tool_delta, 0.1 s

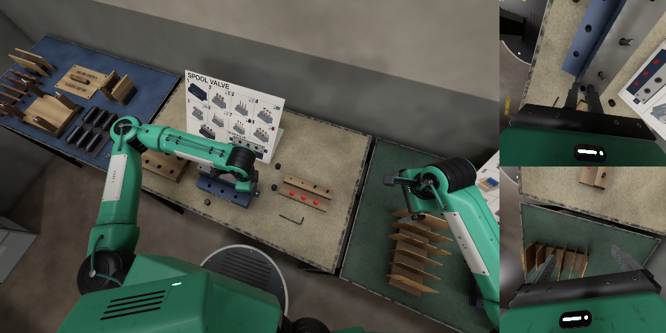R 400 710 182, 0 100 0, -1 0 100, 110. L -65 807 274, 0 100 0, 10 0 100, 18. Base. Camera 942, -6 92 39, 100 7 0

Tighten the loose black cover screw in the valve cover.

R500500500 L499499500500500458500 B500500500
